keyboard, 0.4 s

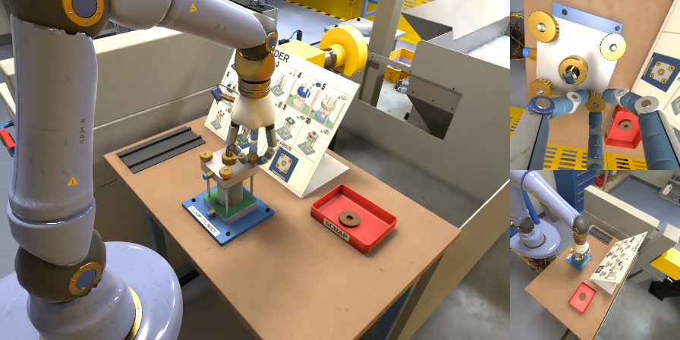R 7 480 631, 0 100 0, 91 0 42, 21, tips 0 -18 146, 17 10 146, -16 10 146. Base. Camera 646, 2 64 77, 100 -3 0

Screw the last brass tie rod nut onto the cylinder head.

> w1 z12 thumb 0 -15 3 index 16 9 5 middle -14 9 4
